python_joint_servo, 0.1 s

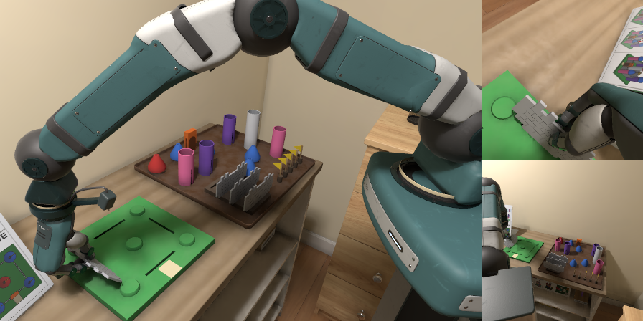R joints -5 62 70 43 -56, 652 28 66, -23 -52 -82, 44 70 -56, 1, tips 15 39 125, 21 54 126, 4 55 125. Torso joints 741. Base. Camera 402 454 557, -4 -86 -51, -100 -1 9
arm.servo_j([-0.080, 1.079, 1.227, 0.756, -0.972])
arm.gripper.move(0.001)
arm.move_thumb(0.015, 0.039, 0.125)
arm.move_index(0.021, 0.054, 0.126)
arm.move_middle(0.004, 0.055, 0.125)
torso.move(0.741)
base.move(0.000, 0.000, 0.000)

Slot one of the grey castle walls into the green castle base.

arm.servo_j([-0.081, 1.087, 1.221, 0.754, -0.972])
arm.gripper.move(0.000)
arm.move_thumb(0.015, 0.043, 0.124)
arm.move_index(0.021, 0.051, 0.125)
arm.move_middle(0.004, 0.053, 0.124)
